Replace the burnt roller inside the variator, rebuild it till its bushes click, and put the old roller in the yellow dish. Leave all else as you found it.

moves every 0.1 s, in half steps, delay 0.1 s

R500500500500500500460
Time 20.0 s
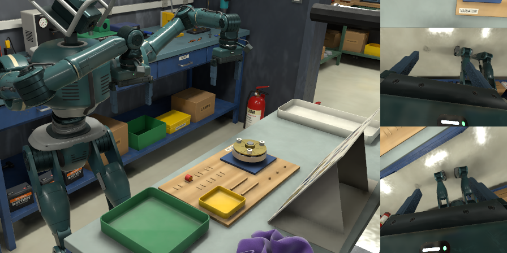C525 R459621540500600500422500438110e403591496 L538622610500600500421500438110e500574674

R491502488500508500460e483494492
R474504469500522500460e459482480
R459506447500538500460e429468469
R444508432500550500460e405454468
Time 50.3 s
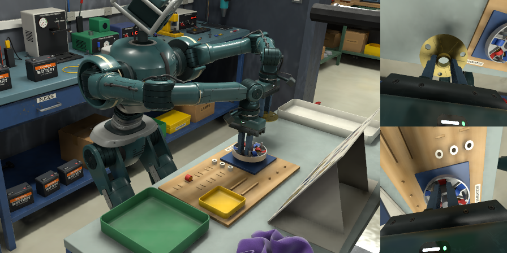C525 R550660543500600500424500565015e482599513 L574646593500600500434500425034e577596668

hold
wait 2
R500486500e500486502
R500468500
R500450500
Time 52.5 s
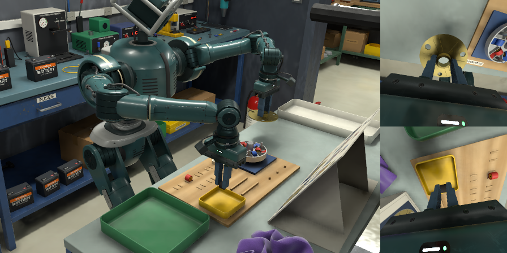C525 R527657488500600500424500565014e453600495 L574646593500600500434500425034e577597668

R500508500
hold
hold
R500512500
R502524500
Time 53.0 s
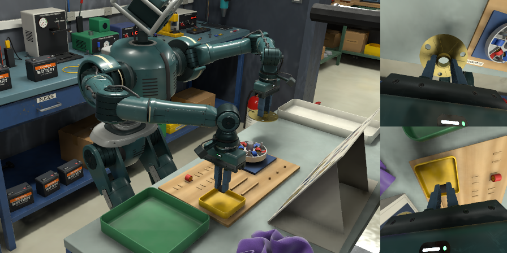C525 R527659488500600500424500565014e452601494 L574646593500600500434500425034e577597668

R502528500
R502524500
R500518500
R500514500
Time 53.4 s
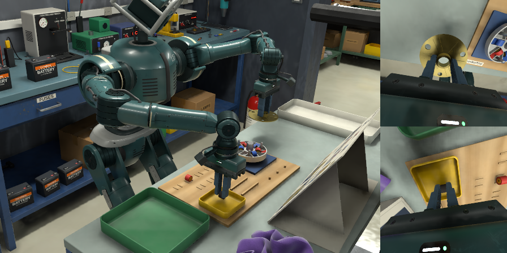C525 R528665488500600500424500565014e453603494 L574646593500600500434500425034e577597668

hold
hold
hold
R498500500500500500516
hold
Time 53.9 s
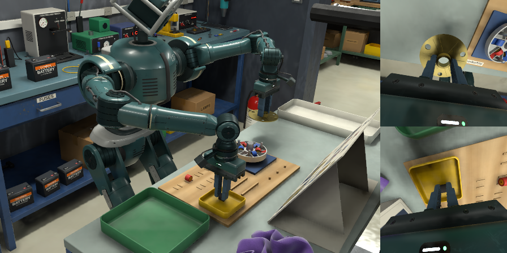C525 R528666488500600500424500565014e453604494 L574646593500600500434500425034e577597668

R500500500
hold
R500490500
R498470501
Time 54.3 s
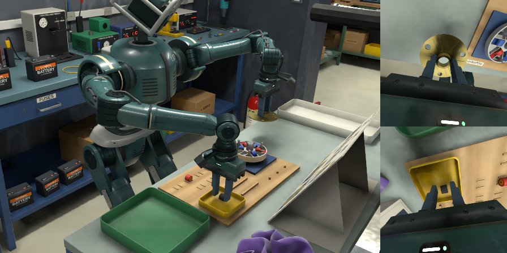C525 R527666488500600500424500565030e453604494 L574646593500600500434500425034e577597668

R486458515
R469460538
R450472558
R439486568
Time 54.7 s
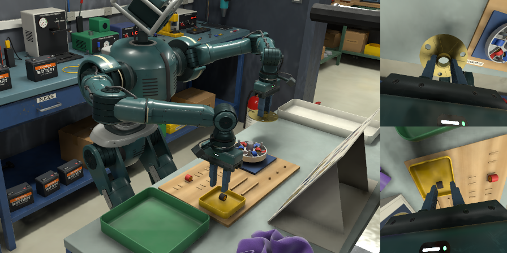C525 R524659491500600500424500565030e449601493 L574646593500600500434500425034e577597668

R436498573e447488490
R437500576
R445504567
R455514553
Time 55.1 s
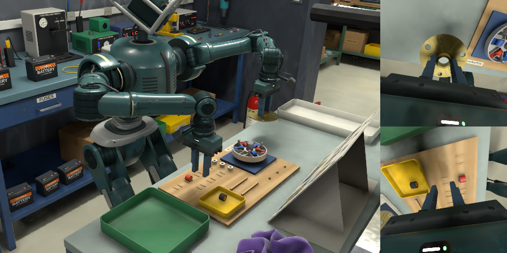C525 R511657507500600499424501565030e438598491 L574646593500600500434500425034e577596668

R471520534
R486524517
R497520505
hold
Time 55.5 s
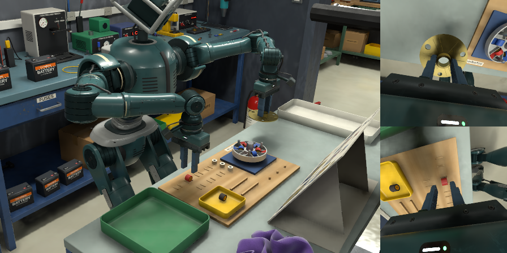C525 R505661515500600500424500565030e434600490 L574646593500600500434500425034e577596668

hold
hold
R498512500
R496524499
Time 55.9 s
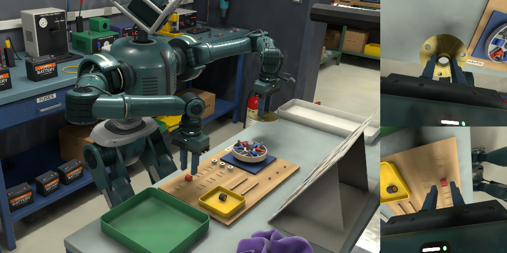C525 R505662515500600500424500565030e434600490 L574646593500600500434500425034e577596668

R496526499
R500522500
hold
R500504500
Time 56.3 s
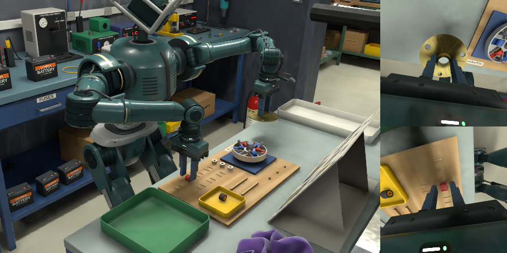C525 R504667515500600500424500565030e434603490 L574646593500600500434500425034e577596668

hold
R500500500500500500470
R500500500
hold
hold
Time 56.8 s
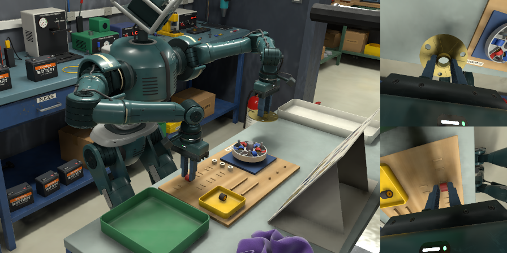C525 R504667514500600500424500565016e434603490 L574646593500600500434500425034e577596668

hold
hold
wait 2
R500476500
R500448500
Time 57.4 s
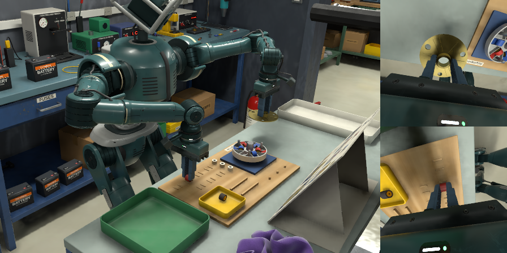C525 R504667515500600500424500565014e434603490 L574646593500600500434500425034e577596668

R509422504e504462507
R522410513
R548424532
R572452545
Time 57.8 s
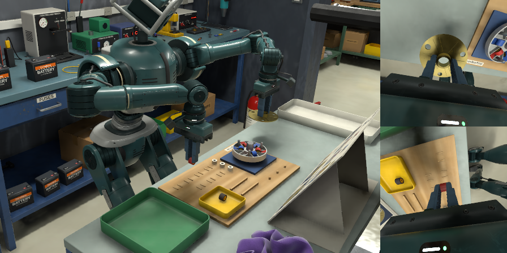C525 R508650516500600500424500565014e435596491 L574646593500600500434500425034e577597668

R588478555
R593494560
R595502561e599490541
R595502561
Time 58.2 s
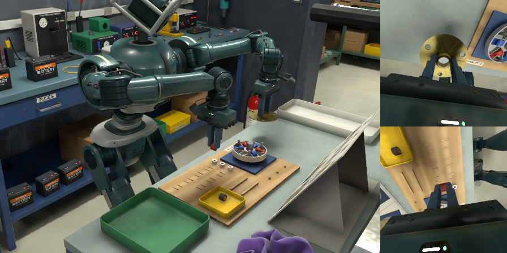C525 R526646528499600500424499565014e455592497 L574646593500600500434500425034e577596668

R593502560
R591506558
R577518549
R556530533
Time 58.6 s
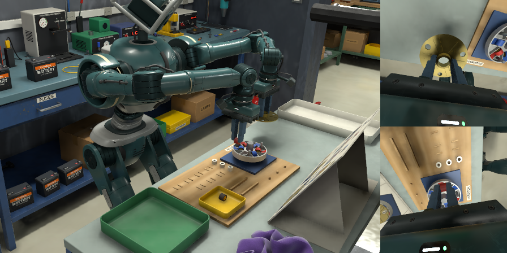C525 R545647541499600500424499565014e475592509 L574646593500600500434500425034e577596668

R529534515
R509528504
R500518500
R499506498
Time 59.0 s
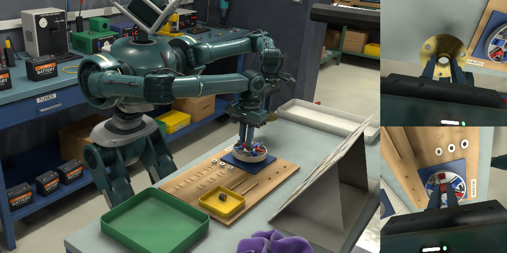C525 R551653544500600500424500565014e482595514 L574646593500600500434500425034e577596668

hold
hold
R500510498
R501520496
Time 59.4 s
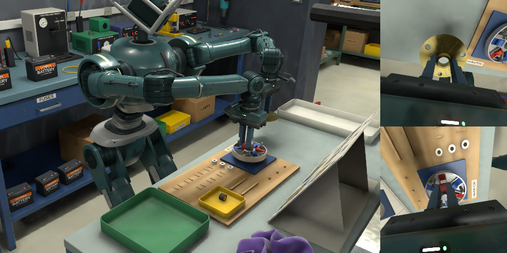C525 R551654544500600500424500565014e482596514 L574646593500600500434500425034e577596668

R500522498
R500518500
R500518500
R500516498
